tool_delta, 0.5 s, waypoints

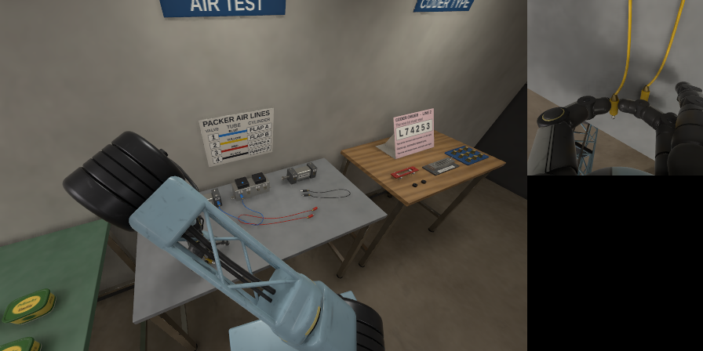R -246 882 439, 11 99 -2, 42 -3 91, 9, tips 0 -18 158, 30 106 171, 0 14 160, -30 105 171. Base. Camera 915, 0 65 76, 100 0 0

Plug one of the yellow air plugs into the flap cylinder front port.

R514509479497502471491t500508496i500491505m500486493r500492504 B500500500
